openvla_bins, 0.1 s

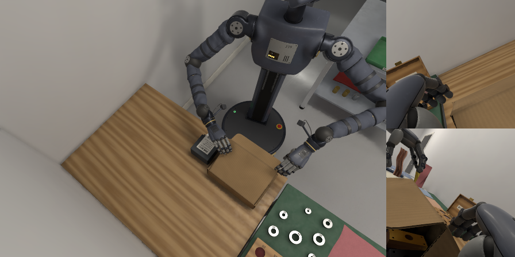R 171 96 1315, 41 80 43, 25 36 -90, 51, tips 15 14 124, 20 79 125, 4 80 125, -13 81 122, -27 83 109. L 411 162 1198, -40 48 78, 60 -51 62, 75, tips 15 -2 124, 21 -91 125, 4 -91 126, -13 -92 121, -27 -90 109. Base. Camera 1386, -5 -44 -89

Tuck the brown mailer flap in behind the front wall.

128 128 129 127 125 128 132 128 128 128 128 128 128 128 128 128 128 128 128 128 128 128 123 125 130 122 127 126 199 128 128 128 128 128 128 128 128 128 128 128 128 128 128 128 128 128 128
